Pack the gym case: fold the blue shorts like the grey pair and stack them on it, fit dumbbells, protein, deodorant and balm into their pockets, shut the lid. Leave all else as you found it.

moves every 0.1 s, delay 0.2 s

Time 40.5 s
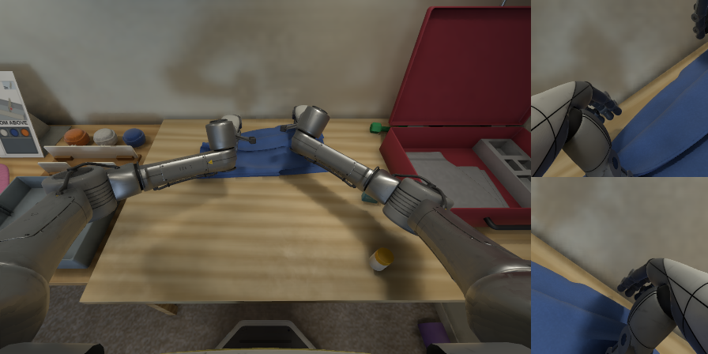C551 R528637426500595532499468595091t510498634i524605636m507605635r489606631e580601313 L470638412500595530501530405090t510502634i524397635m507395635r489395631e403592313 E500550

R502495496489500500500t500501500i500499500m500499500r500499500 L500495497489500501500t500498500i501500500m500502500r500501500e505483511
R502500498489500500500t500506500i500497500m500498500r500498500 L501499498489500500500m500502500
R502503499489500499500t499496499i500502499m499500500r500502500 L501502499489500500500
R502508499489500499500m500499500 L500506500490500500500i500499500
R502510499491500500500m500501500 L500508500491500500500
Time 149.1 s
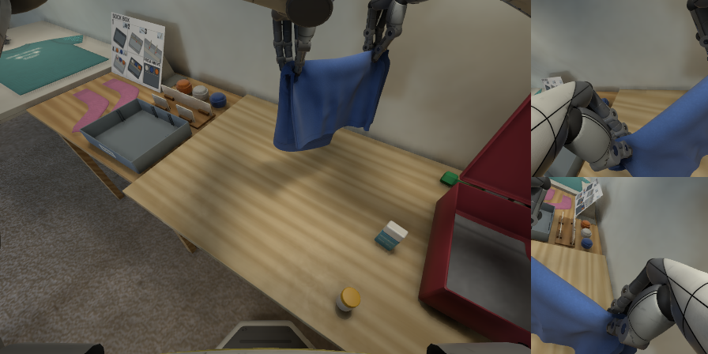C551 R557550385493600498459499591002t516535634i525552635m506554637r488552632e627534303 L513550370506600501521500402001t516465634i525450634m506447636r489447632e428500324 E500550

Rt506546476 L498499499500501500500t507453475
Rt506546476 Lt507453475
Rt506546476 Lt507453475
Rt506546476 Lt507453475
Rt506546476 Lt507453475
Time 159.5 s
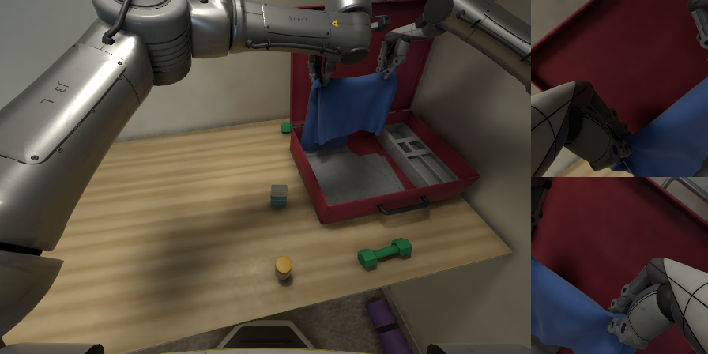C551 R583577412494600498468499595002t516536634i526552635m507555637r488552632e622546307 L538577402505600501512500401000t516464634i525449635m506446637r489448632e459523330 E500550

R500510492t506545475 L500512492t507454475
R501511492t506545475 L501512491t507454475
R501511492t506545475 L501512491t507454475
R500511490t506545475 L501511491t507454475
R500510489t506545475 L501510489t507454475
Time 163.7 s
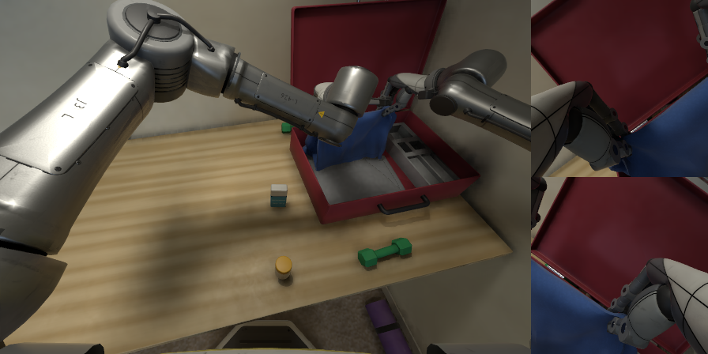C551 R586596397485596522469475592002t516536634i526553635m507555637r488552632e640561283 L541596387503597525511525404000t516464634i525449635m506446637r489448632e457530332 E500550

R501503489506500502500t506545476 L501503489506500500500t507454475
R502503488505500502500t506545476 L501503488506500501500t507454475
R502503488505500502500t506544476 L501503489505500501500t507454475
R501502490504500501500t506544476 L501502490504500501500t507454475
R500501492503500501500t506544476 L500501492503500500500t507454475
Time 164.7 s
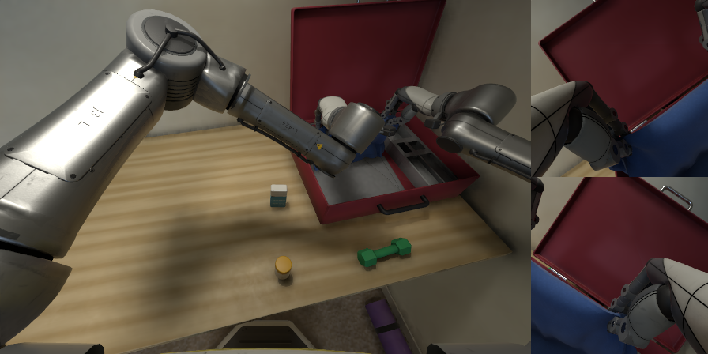C551 R588599390480591536471459587001t516537634i526553635m507555638r488552632e644567271 L543600380501591540510540409000t516464634i525448635m506446637r489448632e460534332 E500550

Rt506544476 Lt506454475
Rt506544476 Lt506454475
Rt506544476 Lt506454475
R500499498t506544476 L499499498t506454475
R500499496t506544476 L500500497t506454475
R500500495t506544476 L500501495t506454475
R500501494500500499500t506544476 L500502494t506454475
R500503493t506544476 L500503492t506454475
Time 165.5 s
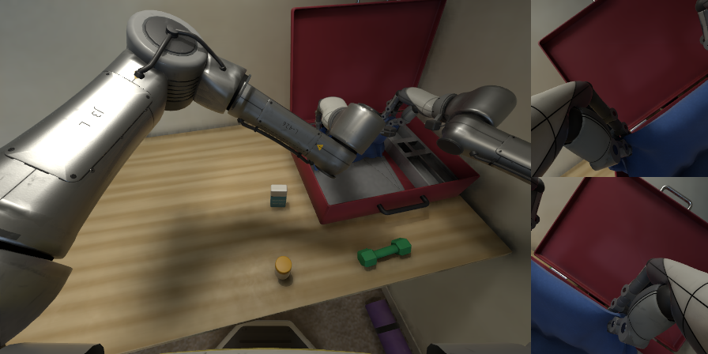C551 R588600390480591536471459587001t516537634i526553635m507555638r488552632e644567270 L543600379501592540510540409000t516464634i525448635m506446637r489448632e460534332 E500550

R501504491499500500500t506544476 L501505491499500500500t506454475
R502506489499500500500t506544476 L501506489t506454475
R502506487499500499500t506544476 L501506488t506454475
R501507487t506544476 L501506488499500500500t506454475e505504499
R501507487499500500500t506544476 L501506488t506454475
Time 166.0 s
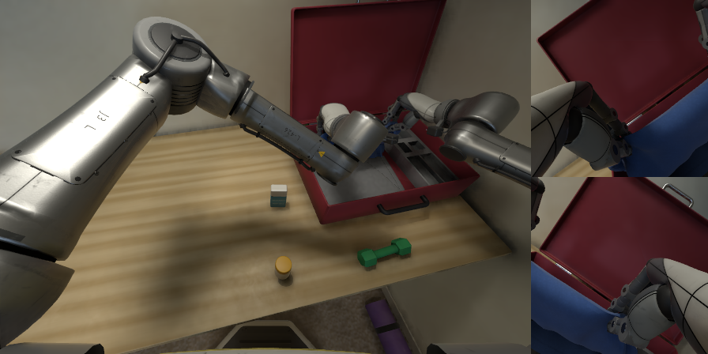C551 R589602386481591536471460587001t516537634i526553635m507555638r488552632e645567267 L544603376501592539510539408000t516464634i525448635m506446637r489448632e461536331 E500550

R502508487499500500500t506544476 L501507487499500500500t506454475
R502507487499500499500t506544476 L502507487499500500500t506454475
R501508488499500499500t506544476 L502508487499500500500t506454475
R501508487498500500500t506544476 L501508487499500500500t506454475
R501508487t506544476 L501508488499500500500t507454475e507504498
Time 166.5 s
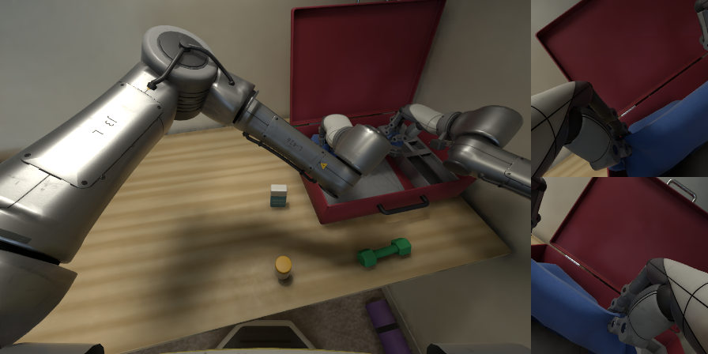C551 R590607380482592534470462588001t516537634i526553635m507555638r488552632e647568261 L545607370501593538510537408000t516464634i525448635m506446637r489448632e463538331 E500550

R501508487499500499500t506544476 L502508487499500500500t507454475
R502508488499500499500t506544476 L502508487499500500500t507454475
R502508488t506544476 L501509487t507454475
R501508488499500500500t506544476 L500508488499500500500t507454475
R501508487t506544476 L500508487498500500500t507454475
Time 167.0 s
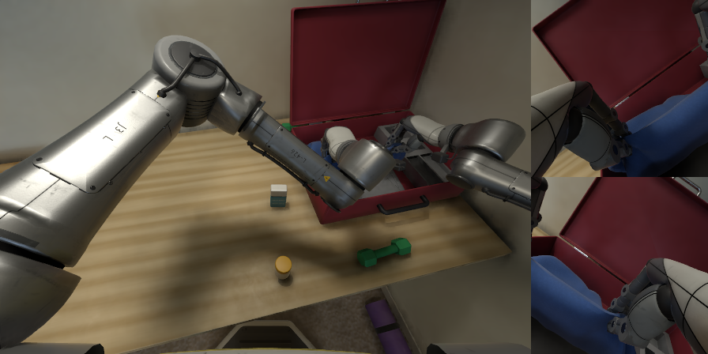C551 R592612373483593532470464589001t516537634i526553635m507555638r488552632e648568257 L547612363501593536510535407000t516464634i525448635m506446637r489448632e466541331 E500550

R501508487499500500500t506544476 L501508487t507454475
R501508487499500499500t506544476 L502508487499500500500t507454475
R502508487499500499500t506544476 L502508487t507454475
R501508487499500500500t506544476 L502508487499500500500t507454475e508505497
R500507488499500500500t506544476 L501508488t507454475
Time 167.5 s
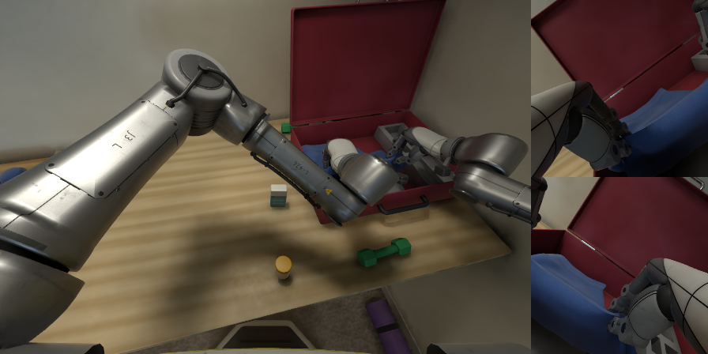C551 R593617367483594530470466589001t516537634i526553635m507555638r488552632e649569251 L548617357501594534511533406000t516464634i525448635m506446637r489448632e468546330 E500550

R500506489t506544476 L500507490499500499500t507454475
R501506490499500500500t506544476 L500507491t507454475
R501504492t506544476 L501505492t507454475
R501503494t506544476 L500503493t507454475
R500502495t506544476 L500502495499500500500t507454475
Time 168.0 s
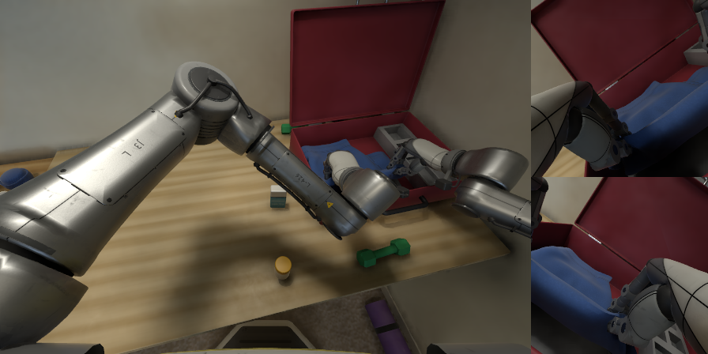C551 R594622362483594529470467590001t516537634i526553635m507555638r488552632e649571247 L549623352502595532511532406000t516464634i525448635m506446637r489448632e470550329 E500550

R500501496499500499500t506544476 L499501496t507454475
Rt506544476 Lt507454475
Rt506544476 Lt507454475
Rt506544476 Lt507454475
Rt506544476 Lt507454475
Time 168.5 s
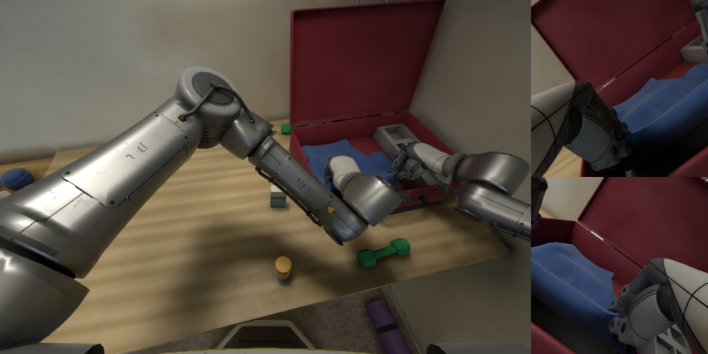C551 R594624360484595528470469590001t516537634i526553635m507555638r488552632e650570245 L549624349502595531511531406000t516464634i525448635m506446637r489448632e471551329 E500550

Rt506544476 Lt507454475
R499499499t506544476 L499500499t507454475
R499501498499500500500t506544476 L499501498499500500500t507454475
R500502497498500500500t506544476 L499503497498500500500t507454475
R501503497497500499500t506544476 L499504497496500500500t507454475
R501504498496500499500t506544476 L500505496495500500500t507454475
R500505497495500499500t506544476 L499506496495500499500t507454475
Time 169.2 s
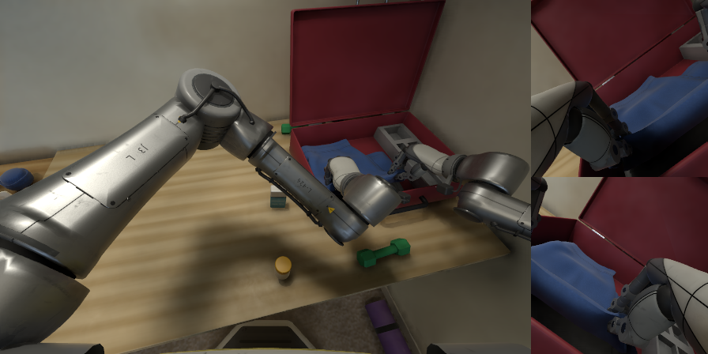C551 R595625359484595526470471591001t516537634i526553635m507555638r488552632e650570246 L550625349502596529511529405000t516464634i525448635m506446637r489448632e471552329 E500550

R500504497496499499500t506544476 L499506496496501499500t507454475e501502500
R500503497497499499500t506544476 L499504497497501500500t507454475
R500501498498500499500t506545476 L499502498498500500500t507454475
Rt506545476 Lt507454475
R499499499t506545476 Lt507454475
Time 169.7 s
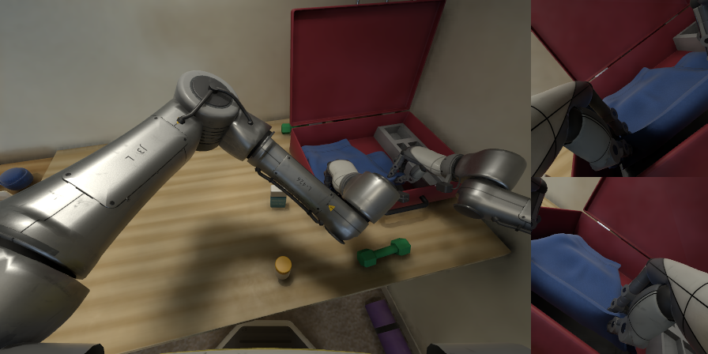C551 R595628358486597519468478592001t516537634i526553635m507555637r488552632e650566248 L550628347502598522511521403000t516464634i525448635m506446637r489448632e470553329 E500550

Rt506545476 Lt507454475
Rt506545476 Lt507454475
R499499499t505542479i492476487m499484490r500501499 Lt506457478i493522488m499515491r500499500
Rt502525490i497491495m500497495r500508500 Lt503474490i498505497m500502496r500491500
Rt499501499i500513501m501515500r500515500 Lt499499498i500487500m500485500r500485500
Rt498491501i499519500m501512497r501517500 Lt498509500i500484500m501484499r500483500
Rt498487501i498519499m500516498r501511499 Lt498513501i500480500m500483499r500490499
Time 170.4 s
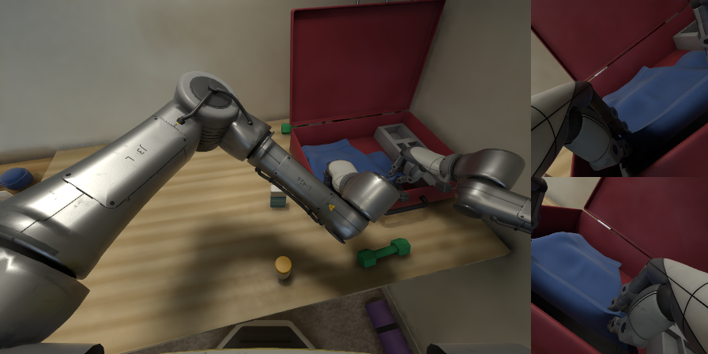C551 R595628358486597518469478592003t517538633i526555636m506558637r488556632e650566249 L550629347502598521511521403001t516462634i525446636m506444636r489444632e470553329 E500550

Rt498487501i498513498r500509499 Lt498512502i499485500m500490499r500491499
Rt499496500i499504499m500505500 Lt499504500i499493500m500496499
Ri500499500m500500501 Li499500500r500496500
Rt500502500 Lt500498500i500502500m500501500
Lt500499500
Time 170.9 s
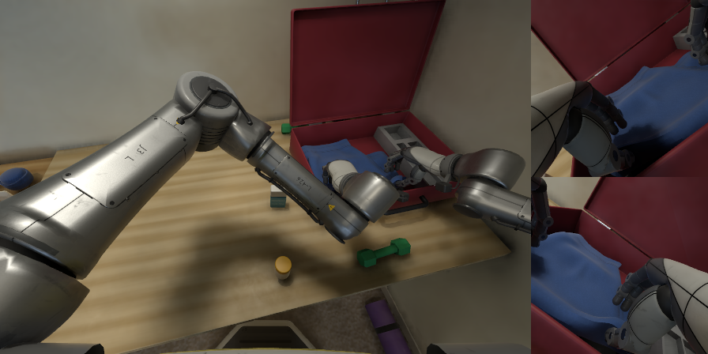C551 R595628358486597518469478592033t514526634i524576635m507575635r489574631e650566249 L550629347502598521511521403032t515474634i524425635m507425635r489426631e470553329 E500550

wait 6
R499497499t500498500i500503500m500503500r500503500 L500498499t500502500i500497500m500497500r500497500
R498495499 L500495499
R498491499 L500491499
R498488498t500499500 L500488499500500499500t500501500
R498485498 L499484499
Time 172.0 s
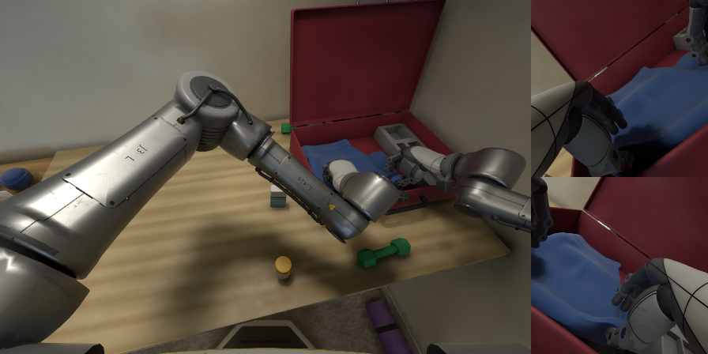C551 R595627358486597518469478592034t514526634i525576635m507576636r488577631e650565249 L550628347502598521511521403034t514474634i525424635m507424635r489424631e470553329 E500550

R498482499 L499481500
R498480500 L499480502
R499480501 L499481502e499487501
R499481502 L499481502
R499481502 L499481502
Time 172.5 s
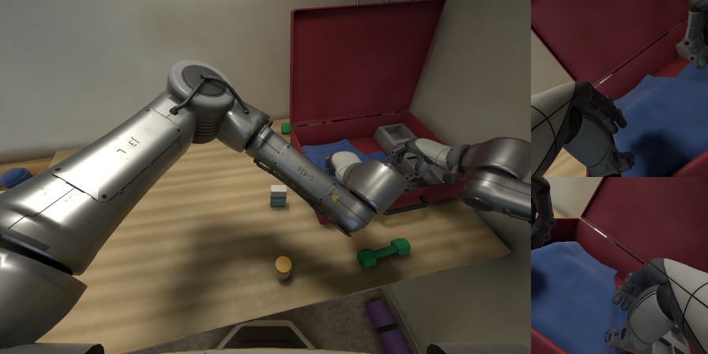C551 R595619358486597518469478592036t514525634i525577635m507577636r488577631e651559249 L550620348503598521511521403036t514475634i525423635m507423635r489423631e468548330 E500550

R498480504 L498481503
R497480505 L497481505
R497481506 L497481506
R497482506 L498482506e498488500
R497483506e499491509 L498484506
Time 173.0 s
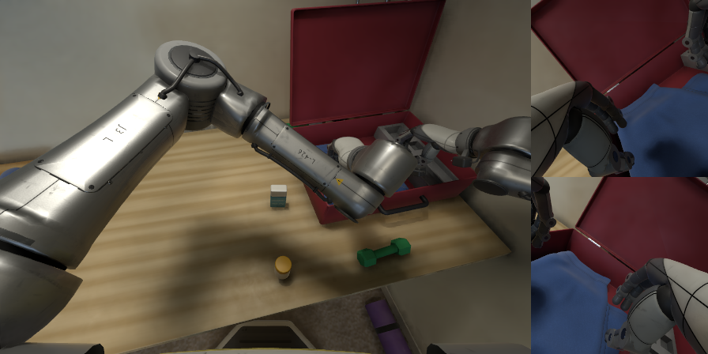C551 R594609360486597518468478592036t514525634i525577635m507577636r488577631e651552251 L550610350503598521511521403036t514475634i525423635m507423635r489423631e466542331 E500550

R497486505 L499486505
R498489503 L498489503
R499495501 L498495501
hold
hold
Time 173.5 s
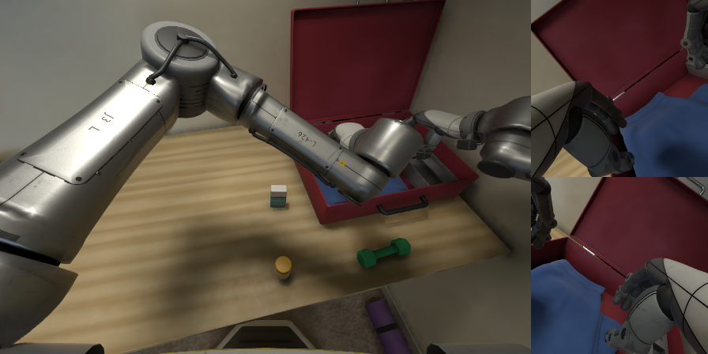C551 R593602364486597518468478592036t514525634i525577635m507577636r488577631e651548254 L549603353503598521511521403036t514475634i525423635m507423635r489423631e465536331 E500550

hold
R499499498499500500500t501504500i500498500m500496500r500497500 L499499499499500499500t501496500i500503500m500503500r500503500
R499499498498500499500t501505500i500496500m500494500r500496500 L499499498498500499500t501495500i500504500m500505500r500505500
R500500498497500498500r500496500 L499500497497500500500t501495500i500504500
R501501497495500498500t501504500i500496500m500494499r500496500 L500500496495500500500t501496500i500504500m500505500r500504500
R503503495493500498500t501504500i500496500m500494499r500496500 L502502496493500499500t501496500i500504500m500505500r500504500
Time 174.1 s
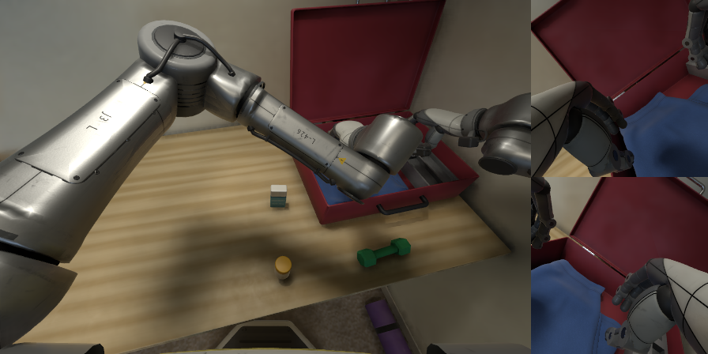C551 R594602364487598517468480593031t515528634i525575635m507574636r488575631e651547255 L549602353504598520511519403030t515472634i525426635m507425635r489425631e464536331 E500550

R503504495492500497500i500496500m500495500r500496500 L502504495491500499500i500504500m500505500r500504500
R503506494491500496500t501503500i500496500m500496500r500496500 L502507494490500499500t501496500i500505500m500505500r500504500
R502508494490500496500t501503500i500496500m500496500r500496500 L502508494490500498500t501496500i500505500m500505500r500504500
R502510494490500497500t501504500i500496500m500495500r500496500 L502510494490500498500i500505500m500505500r500504500
R503511495490500497500i500496500r500496500 L502512495489500499500t501496500i500505500m500505500r500505500
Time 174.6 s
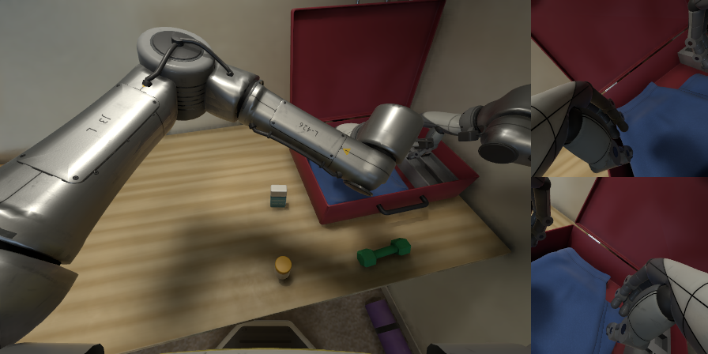C551 R596605361491600504468493594018t516533634i525569635m507566635r488569631e650545258 L551605351505600506512505401018t516467634i525432635m507433635r489432631e463538331 E500550

R504513494490500496500t501504500i500496500r500496500 L503514495489500499500t501496500i500504500r500505500
R504514494490500496500t501504500i500496500r500496500 L503514494490500499500t500498500i500501500m500501500r500503500
R502515494490501496500t500503499i500499499m500499499 L502514494490500498500t501492498i500505499m500503499
R502516494490500496500t501514495i499493497m500496498 L502515494490500498500t500500501i500501500m500501500
R501518495491500496500t500501500i500499500m500500501 L501518494490500499500t500497499i500502499e503512499
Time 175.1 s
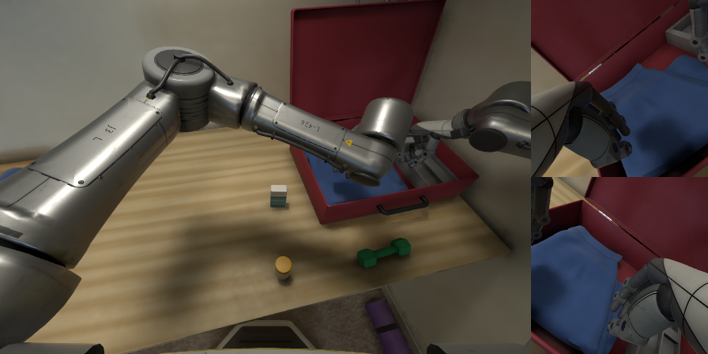C551 R598612358497599485468513594007t517539634i525563635m507561635r488563631e649548263 L553612347507599486512486402006t517461634i525438635m507439635r489438631e463545331 E500550

R501520494492500497500t500507498i500496500m500498500 L502520493492500499500t500502501i500499500m500499500
R502522493493500497500t501514494i499492497m500496498 L503522493493500499500m500499500
R502522493494500497500t499495502i501502501m500501500 L502523493494500499500i500499501
R501520494495500498500t499497501i500501500m500501500 L501522494495500499500
R501516496496500499500t500506498i499495499m500499500 L501518496496500499500
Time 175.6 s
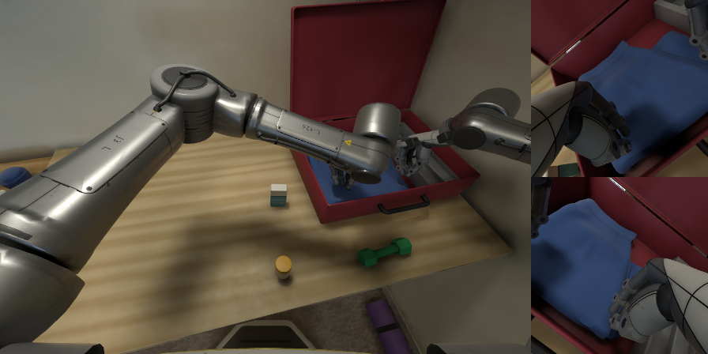C551 R600622354503595469470530590000t518547632i524558634m507558634r488561631e647553269 L555621344509595470511469406003t517459634i525440635m507440635r489439631e463551331 E500550

R500511497498500499500t499496502i500501501m500502501 L500511497497500499500
R500506497499500499500t499495502 L499506497
L499502498499500500500
hold
R499499499
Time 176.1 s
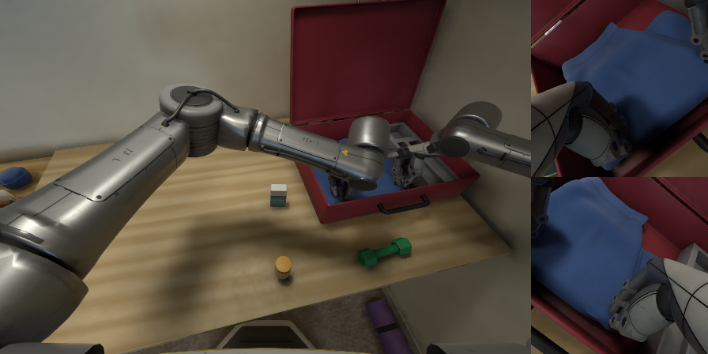C551 R601630352505593463470537588001t517543634i525560635m507560635r488561631e646557271 L555630342510592463511462408004t517459634i525439636m507440635r489439631e464558330 E500550

hold
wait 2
R499500499 L499500499
R499503499 L499502499
R499505499 L499504499
R499505499 L499505499
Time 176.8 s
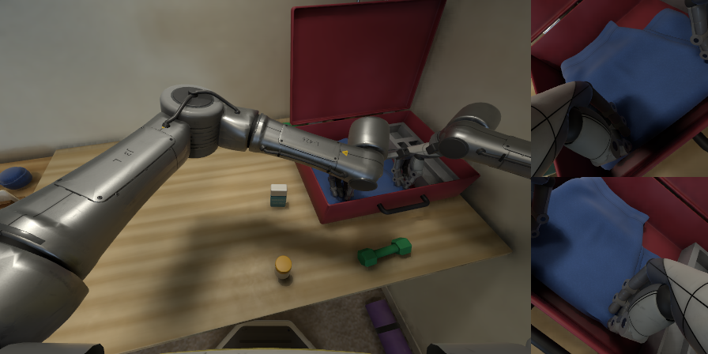C551 R601631352505593463471537588004t517540635i525561636m507561635r488561631e646558271 L556630342510592463511462408004t517459634i525439636m507440635r489439631e464558330 E500550

R499505499 L499505499
R498505499 L499504499
R499504499 L499504499
R500504499 L499505499
R499505498 L500505499
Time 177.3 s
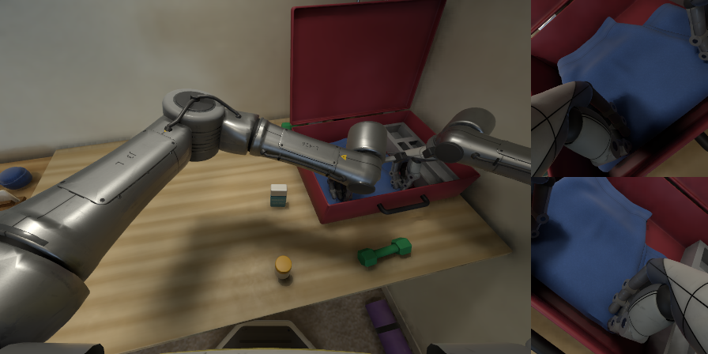C551 R601634352505593463470537588004t517540635i525561636m507561635r488561631e645560271 L555633342510592462511462408004t517459634i525439636m507440635r489439631e464560329 E500550

R499505498 L500505499
R499504499 L499505498
R499505499 L499505498i501498500
R500498499 L499498499m500498501
Rm500502501 Lm500497502
